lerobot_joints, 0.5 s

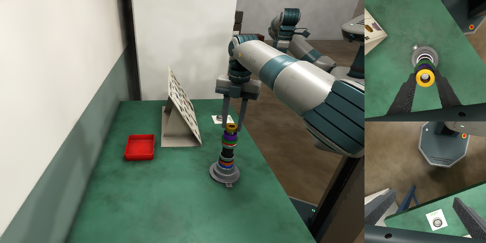R joints 118 38 -68 130 -47 103 -78, 339 -155 273, 0 0 -100, 0 100 0, 128. L joints 149 61 -124 122 122 -94 143, 431 352 226, 0 0 -100, -100 1 0, 41. Torso joints 605. Base. Camera 321 998 616, 36 -78 -51, -90 -43 1
{"right_j1.pos": 117.8, "right_j2.pos": 37.7, "right_j3.pos": -67.8, "right_j4.pos": 130.4, "right_j5.pos": -46.7, "right_j6.pos": 102.5, "right_j7.pos": -77.8, "right_grip.pos": 100, "left_j1.pos": 148.9, "left_j2.pos": 61.4, "left_j3.pos": -124.1, "left_j4.pos": 121.8, "left_j5.pos": 121.5, "left_j6.pos": -93.8, "left_j7.pos": 142.8, "left_grip.pos": 32, "t1.pos": 604.9, "forward.pos": 0.0, "left.pos": 0.0, "turn_left.pos": 0.0}

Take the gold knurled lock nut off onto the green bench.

{"right_j1.pos": 117.8, "right_j2.pos": 37.7, "right_j3.pos": -67.8, "right_j4.pos": 130.4, "right_j5.pos": -46.8, "right_j6.pos": 102.5, "right_j7.pos": -77.8, "right_grip.pos": 100, "left_j1.pos": 150.8, "left_j2.pos": 59.9, "left_j3.pos": -122.3, "left_j4.pos": 118.2, "left_j5.pos": 124.5, "left_j6.pos": -97.2, "left_j7.pos": 142.5, "left_grip.pos": 24, "t1.pos": 604.9, "forward.pos": -0.2, "left.pos": 0.0, "turn_left.pos": 0.0}
